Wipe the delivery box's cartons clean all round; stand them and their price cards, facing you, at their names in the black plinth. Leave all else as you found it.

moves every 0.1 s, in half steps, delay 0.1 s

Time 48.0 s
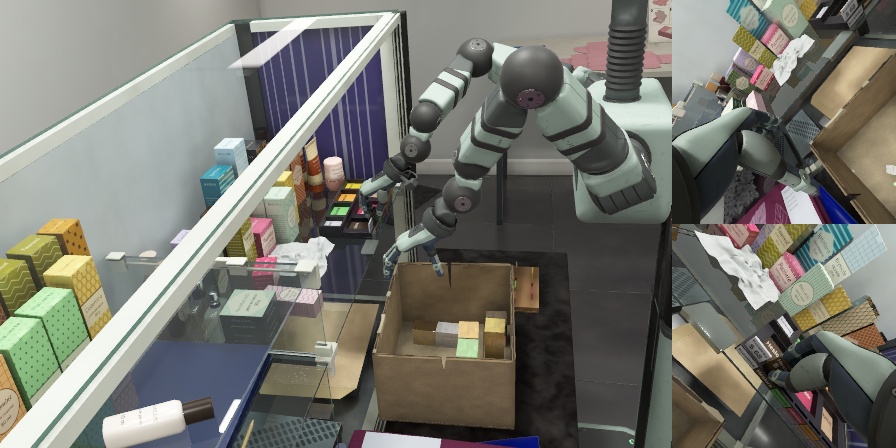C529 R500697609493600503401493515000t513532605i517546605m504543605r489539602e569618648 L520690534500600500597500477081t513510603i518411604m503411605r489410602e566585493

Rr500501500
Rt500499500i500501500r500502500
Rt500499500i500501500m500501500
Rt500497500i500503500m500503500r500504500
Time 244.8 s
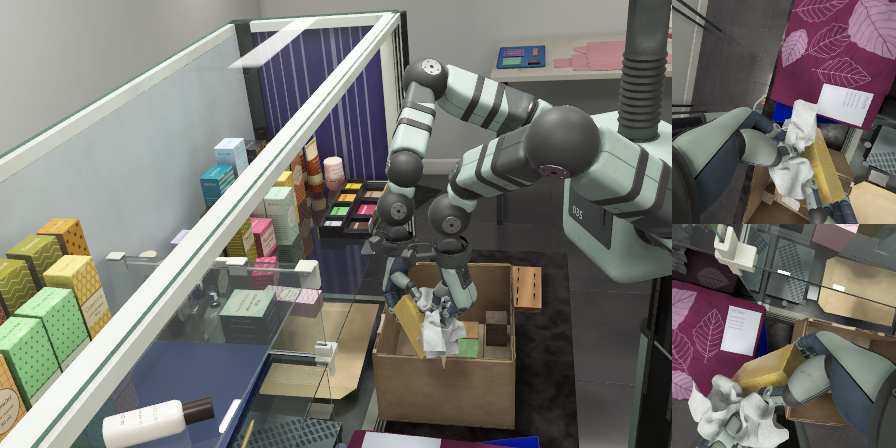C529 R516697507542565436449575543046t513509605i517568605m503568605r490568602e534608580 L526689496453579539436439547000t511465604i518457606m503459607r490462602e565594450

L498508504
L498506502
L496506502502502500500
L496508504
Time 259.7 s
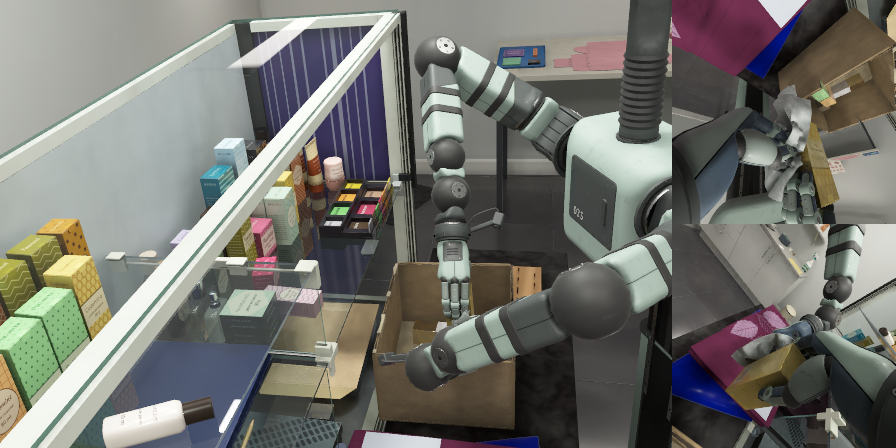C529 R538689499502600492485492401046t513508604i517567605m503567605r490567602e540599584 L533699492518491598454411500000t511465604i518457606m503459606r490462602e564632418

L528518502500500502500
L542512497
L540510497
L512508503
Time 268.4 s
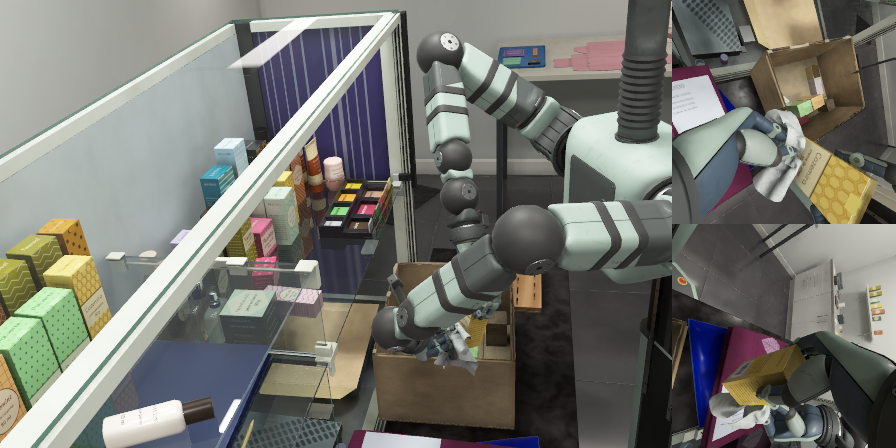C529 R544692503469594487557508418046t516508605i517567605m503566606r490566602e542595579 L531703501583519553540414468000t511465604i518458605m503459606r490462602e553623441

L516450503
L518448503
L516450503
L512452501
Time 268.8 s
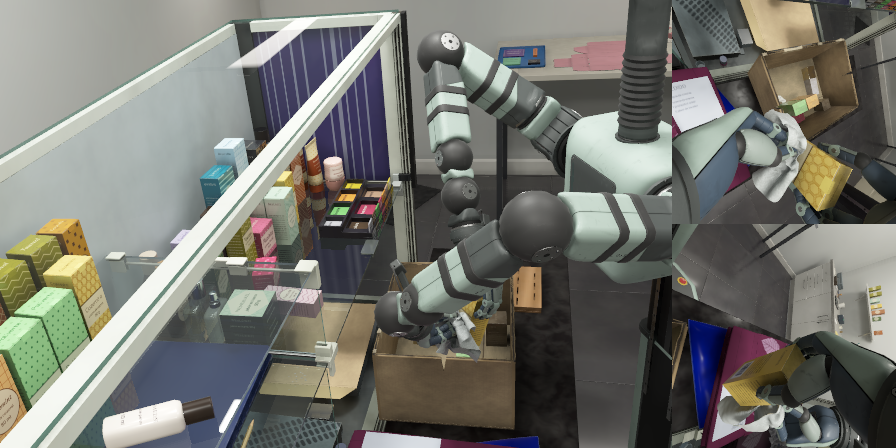C529 R545692503469594487557508418046t516508605i517567605m503566606r490566602e542595579 L534692501582520553541415468000t511465604i518458605m503459606r490462602e557614439

L495466492
L477482482
L466488476
L468488478
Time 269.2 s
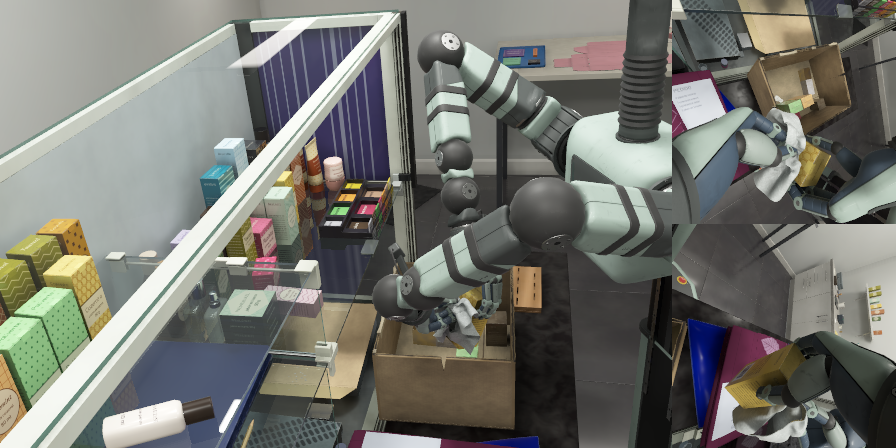C529 R544692503468594487557508418046t515508604i517567605m503566606r490566602e542595579 L531686499582519553541414468000t511465604i518458605m503459606r490462602e558613438

L483492487
hold
hold
hold
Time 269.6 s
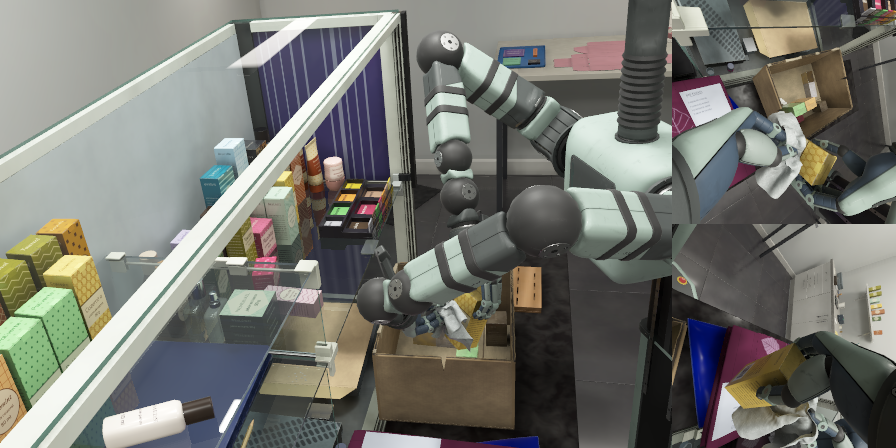C529 R544692503468594487557508418046t515508604i517567605m503566606r490566602e542595579 L527685496582519553541414468000t511465604i518458605m503459606r490462602e558614437

hold
hold
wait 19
Rt499535491
hold
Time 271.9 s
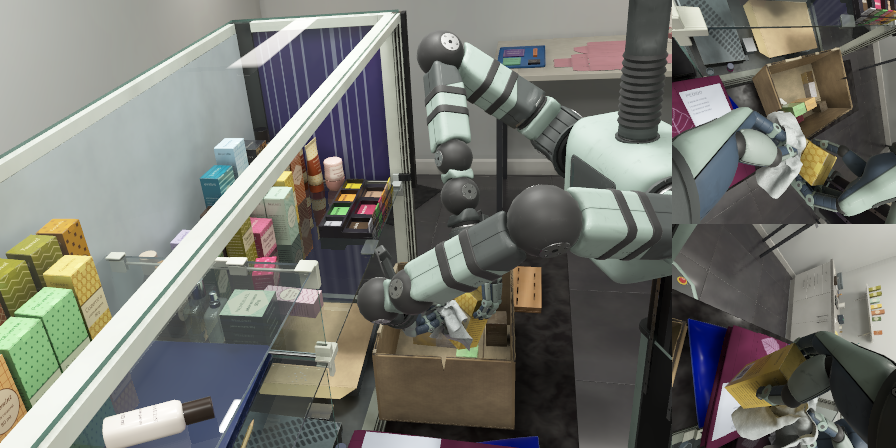C529 R544692503468594487557508418046t515508604i517567605m503566606r490566602e542595579 L527685496582519553541415468000t511465604i518458605m503459606r490462602e558614437

hold
hold
hold
hold
R499496512 L505502488
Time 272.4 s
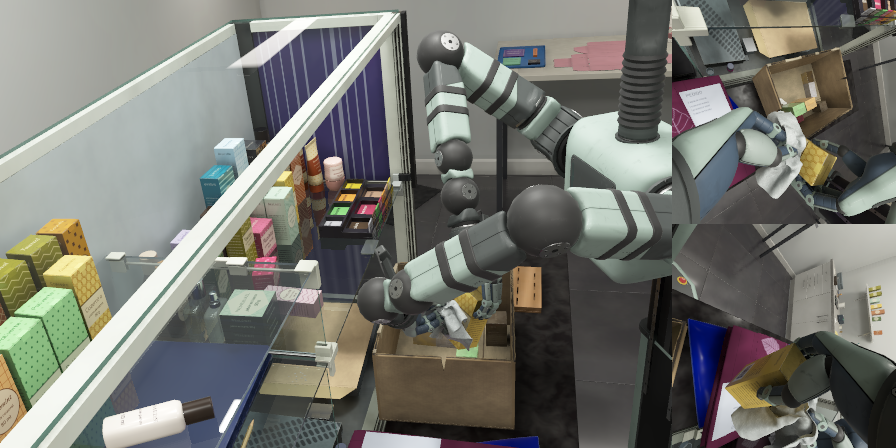C529 R544692503468594487557508418046t515508604i517567605m503566606r490566602e542595579 L527685496582519553541415468000t511465604i518458605m503459606r490462602e558614437

R496494526502502500500 L508506473
R493496545506510496500 L513510455500498498500
R488504561509522491500 L516514439498494496500
R481514572517536487500 L515514427493484490500
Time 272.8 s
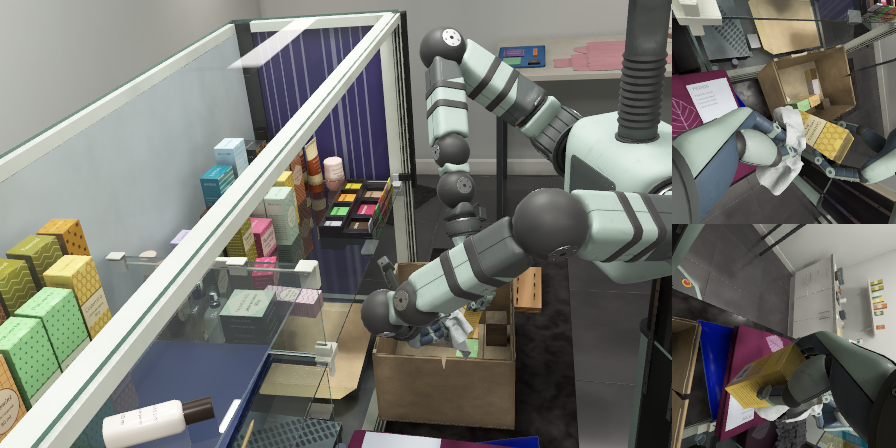C529 R542692512471595493550509414046t514508604i517567605m503566606r490566602e545595587 L529688487581519555540414469000t511465604i518458605m503459606r490462602e560614433

R478524580525550480500 L512512423487472483500
R478532582530562476500 L509506425480456473500
R480538584532570476500 L507502429473444466500
R480536586532574478500 L507498433473436460500
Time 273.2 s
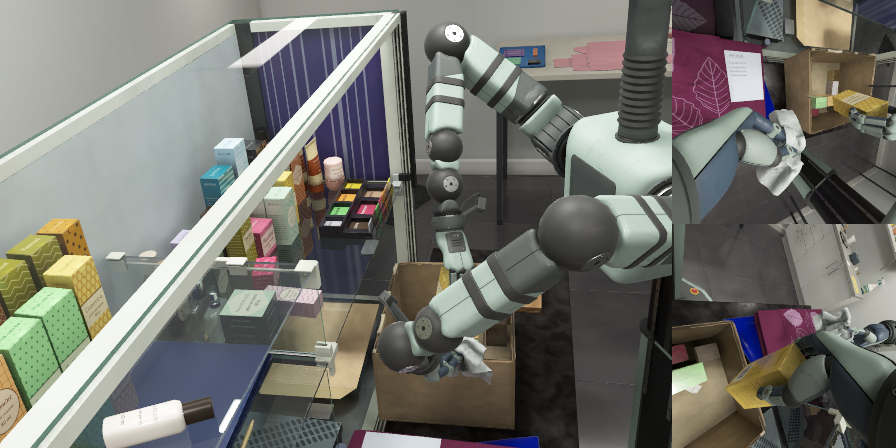C529 R538699532492597523510524403046t514508604i517567605m503566606r490566602e547594591 L530689471563514576528404494000t511465604i518458605m503459606r490462602e567612423

R478530588533576482500e498504502 L509498437473432458500
R480524590533576486500 L516500439473432456500
R483518592531578490500 L522500440475432456500
R483512592530578494500 L528502442477432454500
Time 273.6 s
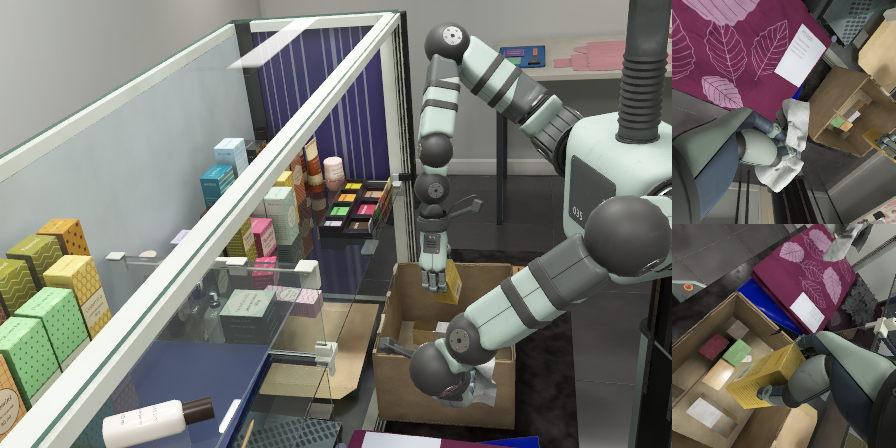C529 R534705552524588541461548421046t514508604i517567605m503566606r490566602e547594592 L531690458522517596490403520000t510464604i518458605m503459607r490462602e578609413

R485508591530580498500 L532506444479434453500
R485502593530580504500 L533506452483440457500
R485496593529578508500 L531506460485450463500
R485492595529578510500e505498510 L526504472488462471500
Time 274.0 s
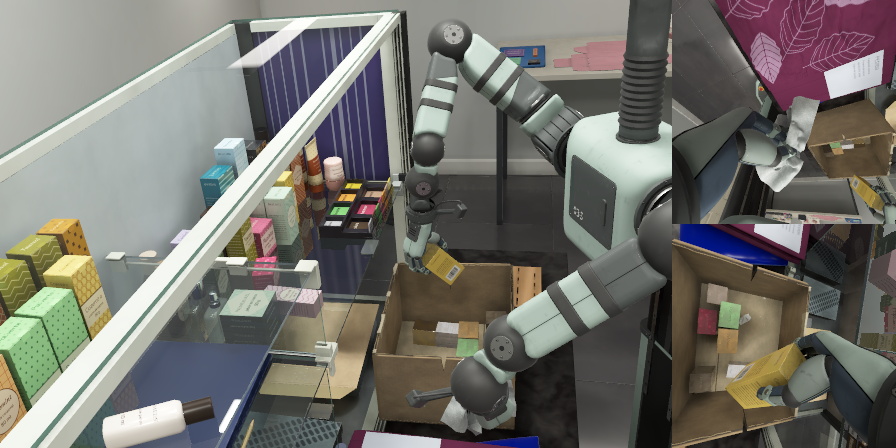C529 R531705573548579537425559470046t514508604i517567605m503566606r490566602e549593593 L536692446485530594450416519000t510464604i518458605m503459607r490462602e589607407

R487486595529578514500 L517502485493476480500
R489480597530578520500 L508500493497488490500
R491474597530576524500
R493468595530574526500
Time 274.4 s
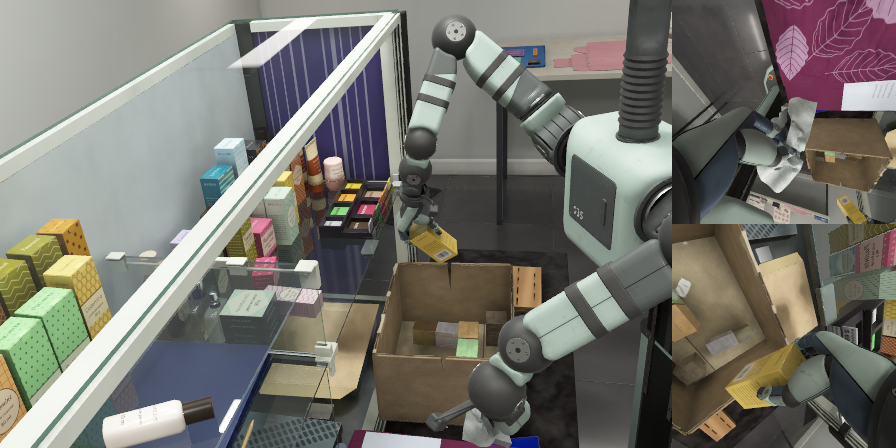C529 R529701594555580523418548532046t514508604i517567605m503566606r490566602e552591595 L538692444476535591440421515000t510464604i518458605m503459607r490462602e591607405

R497462594530574530500
R499458594531572534500t501535491r500496500
R501454592531570536500e512492505
R504448588531566536500
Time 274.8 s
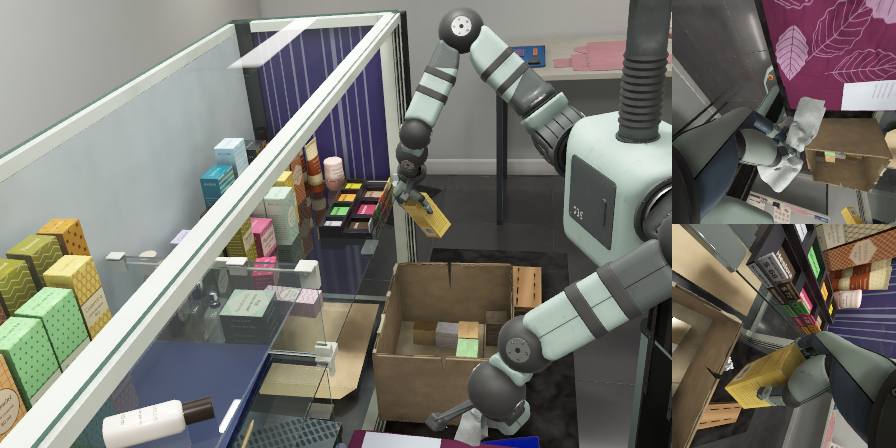C529 R528692614544589514442517580046t514508604i517567605m503566606r490566602e555589597 L538692444477535591440421515000t510464604i518458605m503458607r490462602e591607405

R508442586531562538500
R512440581531558540500
R514438577531554542500e511482479
R513442567529548538500e504484474
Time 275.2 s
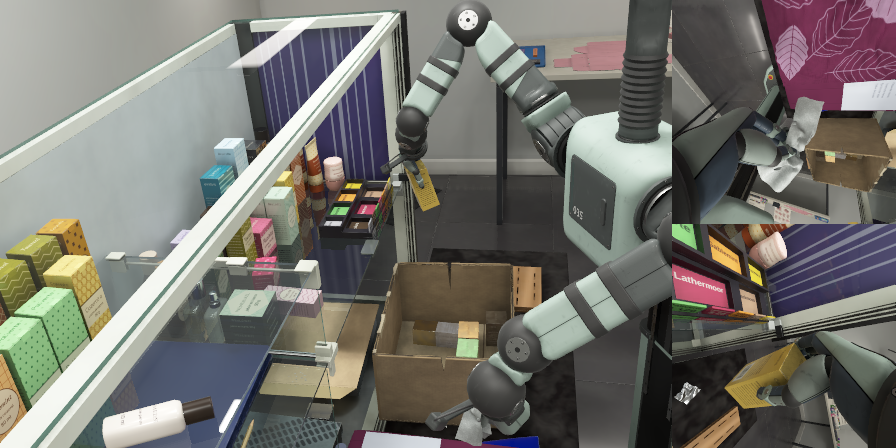C529 R529680633523595520484484597046t515508604i517567605m503566606r489566602e559585595 L538692444477535591440421515000t510464604i518458605m503458607r490462602e591607405

R512452555524540530500e496490474
R509466541518530523500e492494471
R504478526511518515500e492498478 L502500500
R503488512506508506500
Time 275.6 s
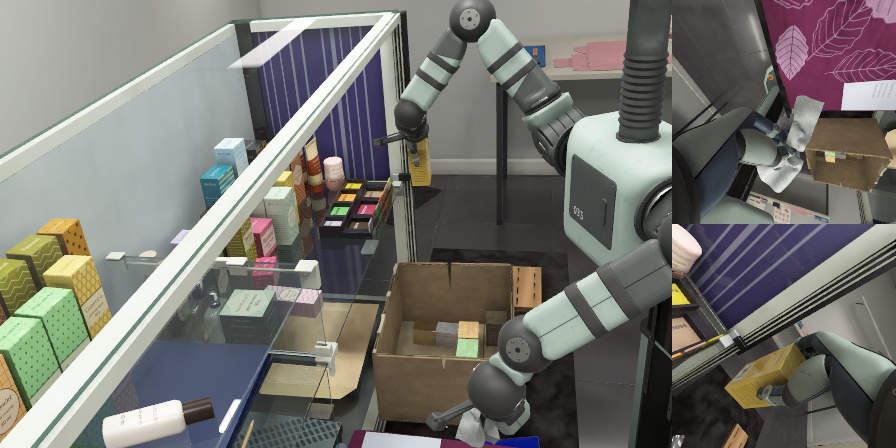C529 R530672643511595529512470595046t515508604i517567605m503566606r489566602e559583591 L538692444477535591440421515000t510464604i518458605m503458607r490462602e591607405

hold
R504500502500500500500
hold
hold
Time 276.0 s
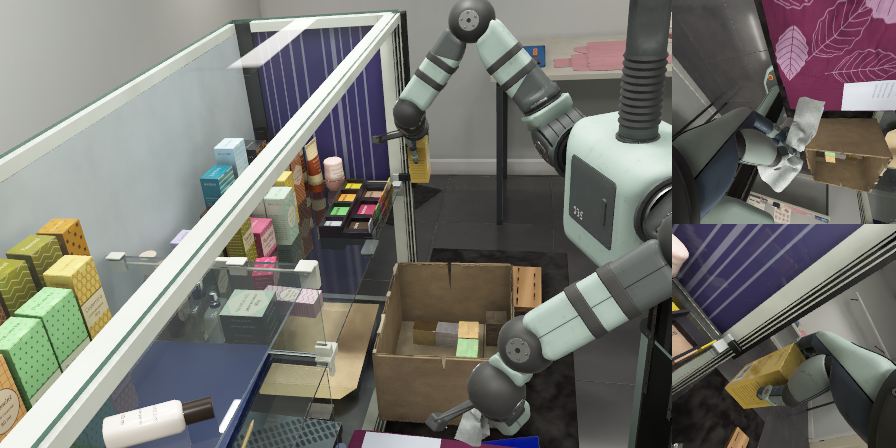C529 R530671643511595530513469594046t515508604i517567605m503566606r489566602e559583590 L538692444477535591440421515000t510464604i518458605m503458607r490462602e591607405

R502498500
hold
hold
hold
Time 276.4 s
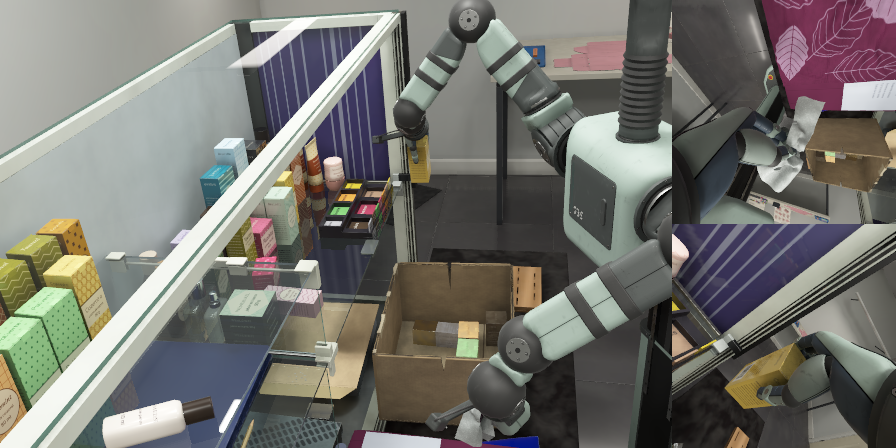C529 R530671643511595530513469594046t515508604i517567605m503566606r489566602e559583590 L538692444477535591440421515000t510464604i518458605m503458607r490462602e591607405

R490500503
R476500506
R459500509
R441500514
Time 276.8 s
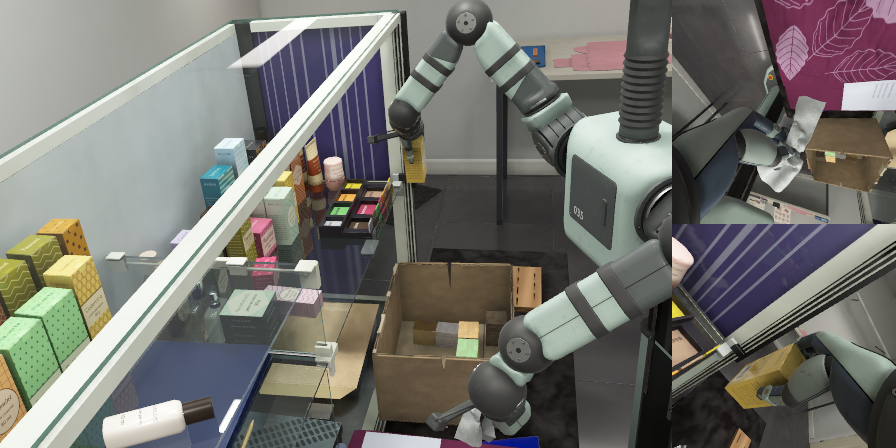C529 R525671644511595530513469594046t515508604i517567605m503566606r489566602e556585590 L538692444477535591440421515000t510464604i518458605m503458607r490462602e591607405

R423500518
R413498520
R413498522498500504500
R422498524497500510500
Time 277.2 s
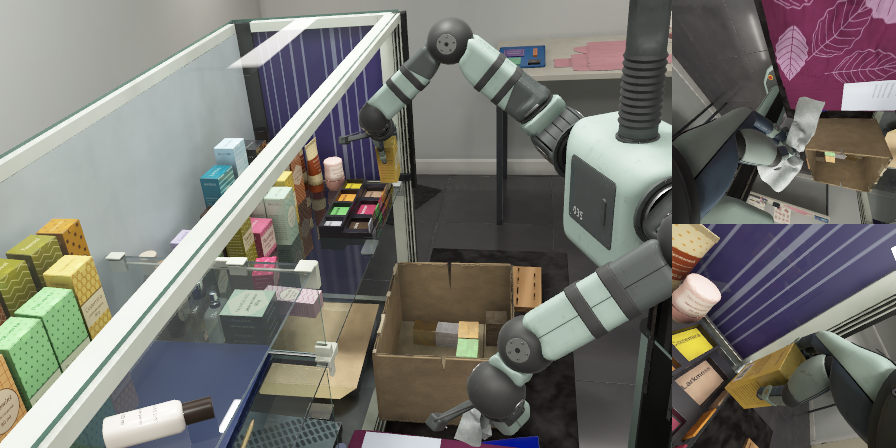C529 R506672649510595529513470594046t515508604i517567605m503566606r489566602e545594587 L538692444477535591440421515000t510464604i518458605m503458607r490462602e591607405

R434498525495500514500
R446498526493500519500t502535491i500479496
R462498523493498521500
R471500516493498517500
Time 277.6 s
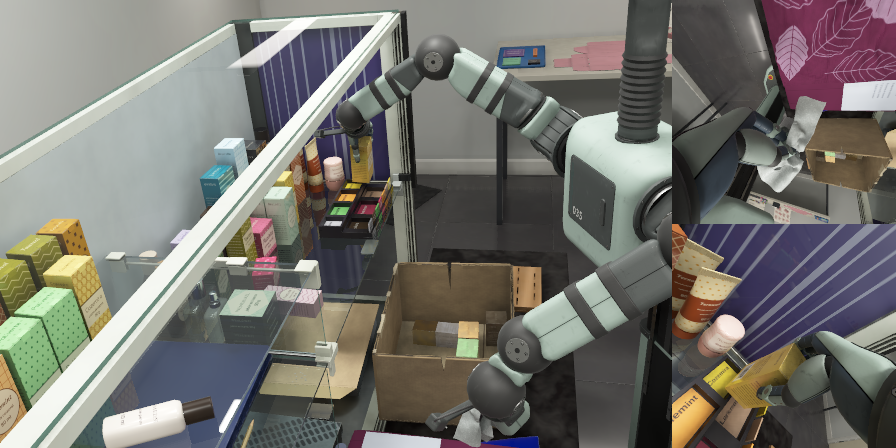C529 R492672654498597524517476596046t515508605i517567605m503566606r489566602e542600590 L538692444477535591440421515000t510464604i518458605m503458607r490462602e591607405

R481502509497498510500
R490506505498500506500
R496506500
R500506498
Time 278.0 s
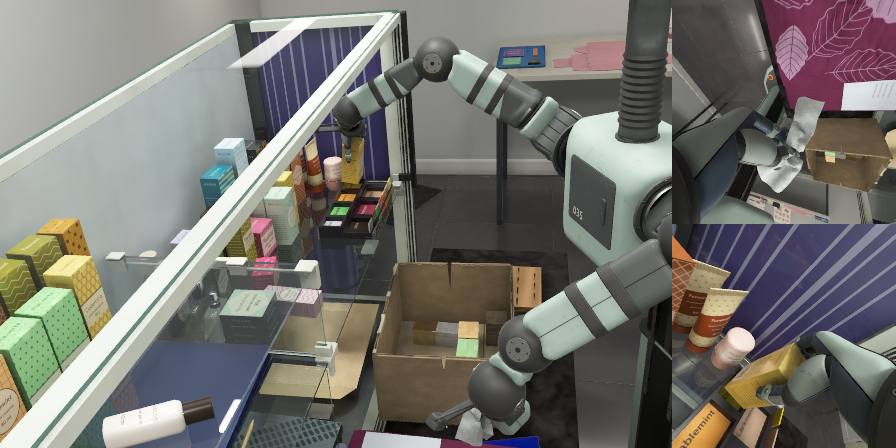C529 R489673656493597522518479596046t516508605i517567605m503566606r489566602e541602592 L538692444477535591440421515000t510464604i518458605m503458607r490462602e591607405

R502502500
hold
hold
hold
hold
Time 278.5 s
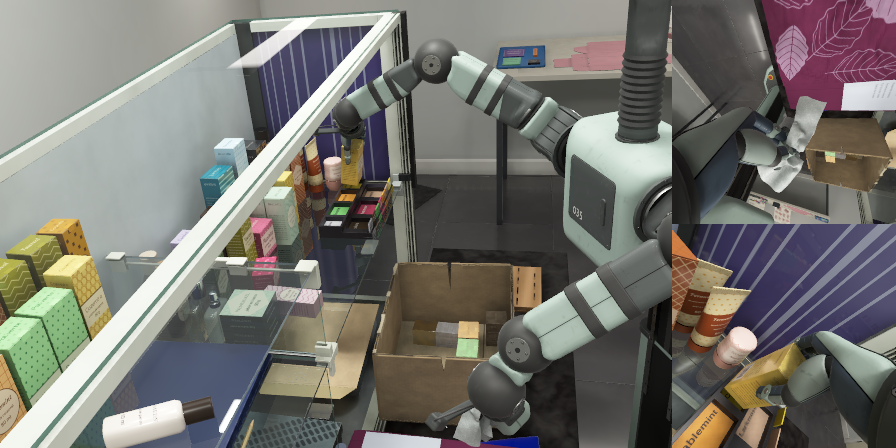C529 R489674656493597522518479596046t516508605i517567605m503566606r489566602e541602592 L538692444477535591440421515000t510464604i518458605m503458607r490462602e591607405

hold
hold
R504496498
hold
R504498500
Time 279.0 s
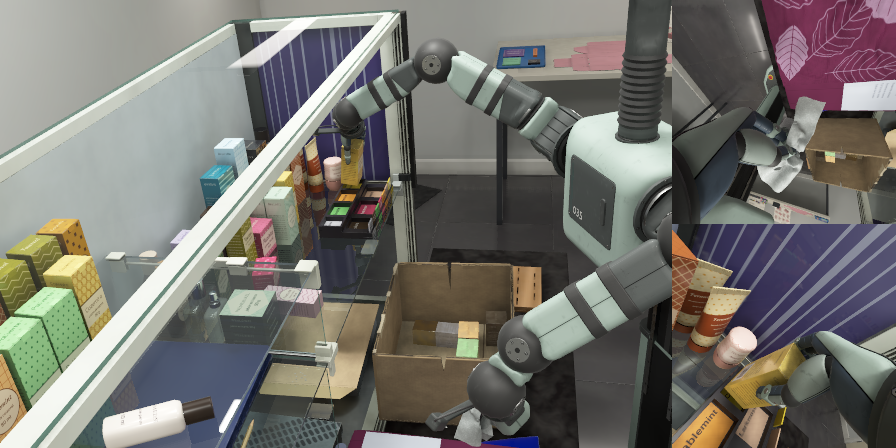C529 R489674655493597522518479596046t516508605i517567605m503566606r489566602e541602592 L538692444477535591440421515000t510464604i518458605m503458607r490462602e591607405

Rt500535491
hold
Li497518491
hold
hold
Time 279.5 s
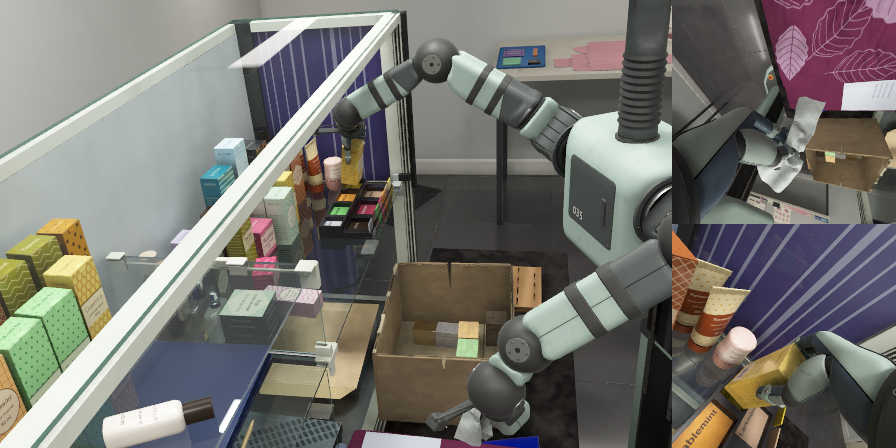C529 R489674656493597522518479596046t516508605i517567605m503566606r489566602e541602592 L538692444477535591440421515000t510464604i519459605m503458607r490462602e591607405

hold
hold
R504500500
R504504500
R504508500502498502500
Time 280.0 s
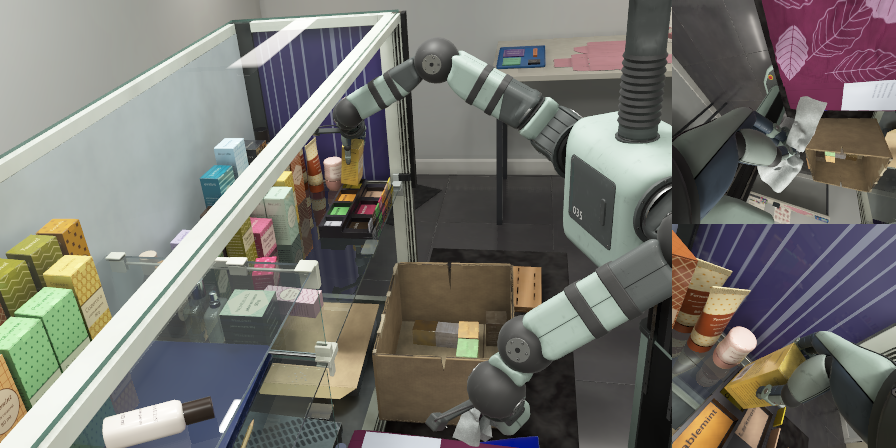C529 R489674656493597522518479596046t516508605i517567605m503566606r489566602e541602592 L538692444477535591440421515000t510464604i519459605m503458607r490462602e591607405

R506508502
R506508500
R506506498
R508502495t499535491
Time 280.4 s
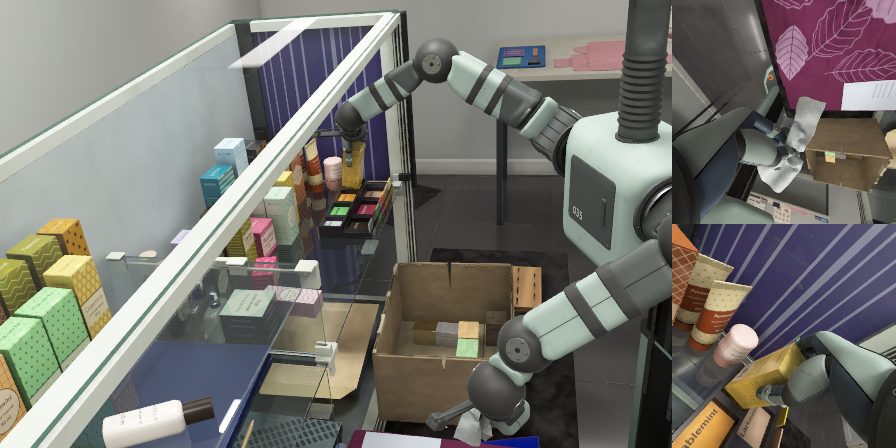C529 R489676656492597523517479596046t516508605i517567605m503566606r489566602e541602593 L538692444477535591440421515000t510464604i519459605m503458607r490462602e591607405

R508500493
R506498496498500498500
R502500500494500494500
R496500504491498493500
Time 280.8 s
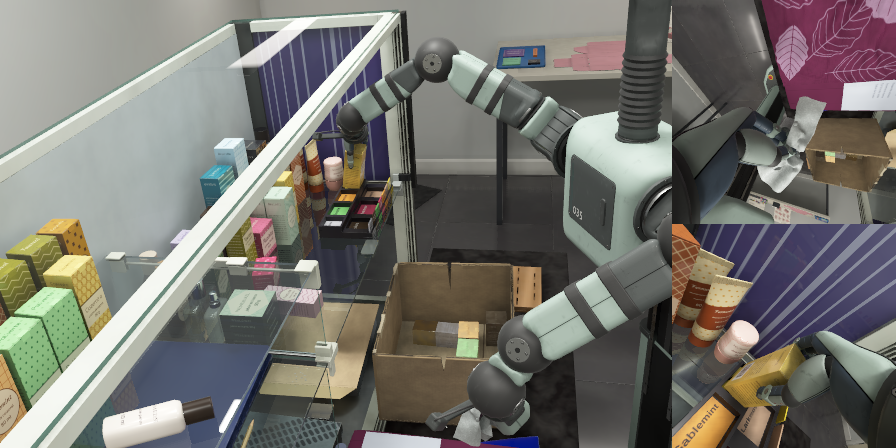C529 R490677655493597522517479596046t515508604i517567605m503566606r489566602e541602593 L538692444477535591440421515000t510464604i519459605m503458607r490462602e591607405

R494502506489498491500
R495502508487500491500
R496502506489500491500
R496502506489498493500
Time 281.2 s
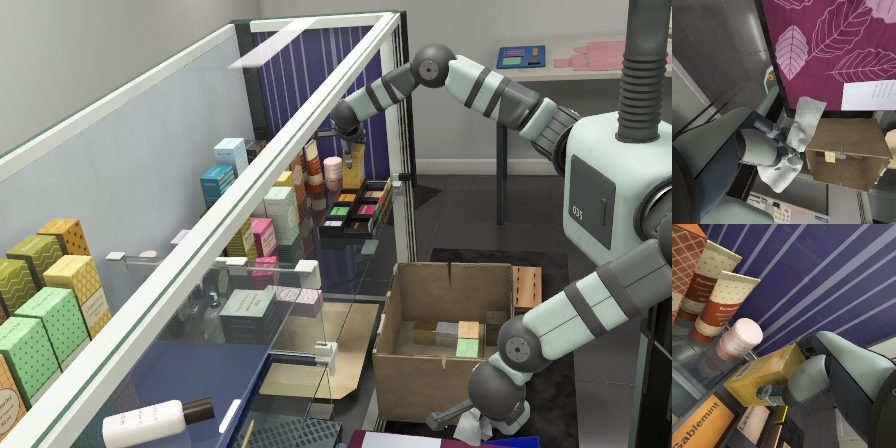C529 R488678656500599514515486598046t515508604i517567605m503566606r489566602e539606593 L538692444477535591440421515000t510464604i519459605m503458607r490462602e591607405

R496502504492498495500
R498504504496500494500
R500506502498500496500
R500508502
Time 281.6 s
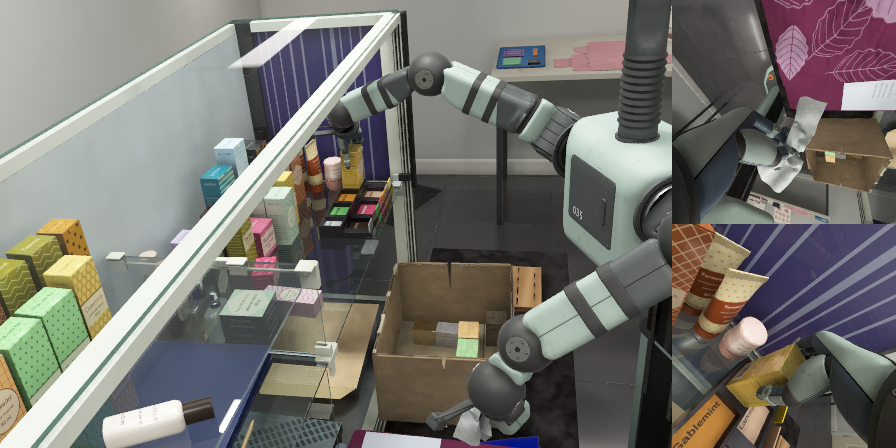C529 R487679658505599509514490599046t515508604i517567605m503566606r489566602e537610593 L538692444477535591440421515000t510464604i519459605m503458607r490462602e591607405

R502506502
R504504502
hold
hold
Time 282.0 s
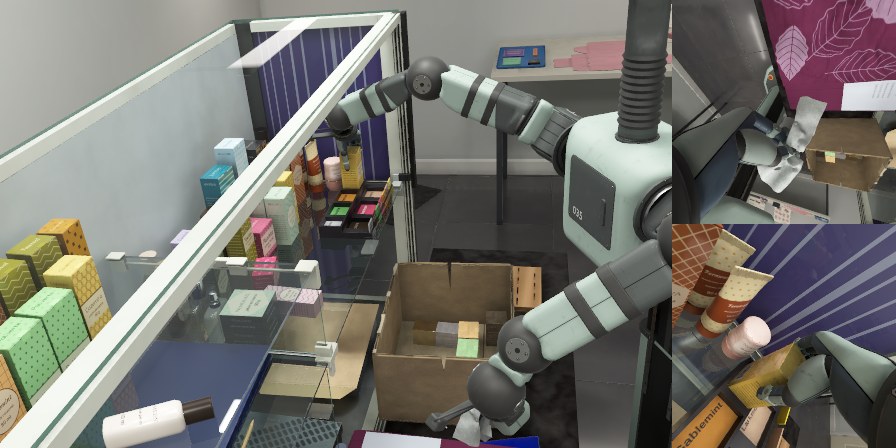C529 R487680658505600509514491599046t515508604i517567605m503566606r489566602e537611594 L538692444477535591440421515000t510464604i519459605m503458607r490462602e591607405

hold
hold
hold
hold
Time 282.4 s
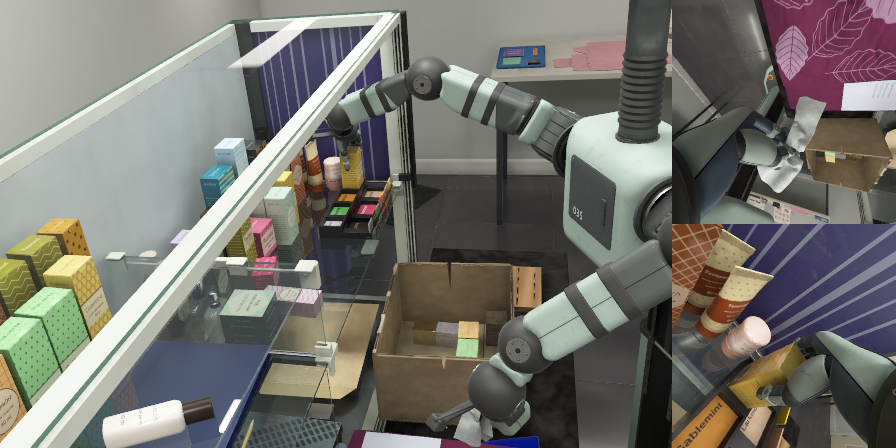C529 R487680658505600509514491599046t515508604i517567605m503566606r489566602e537611594 L538692443477535591440421515000t510464604i519459605m503458607r490462602e591607405

hold
hold
hold
hold
hold
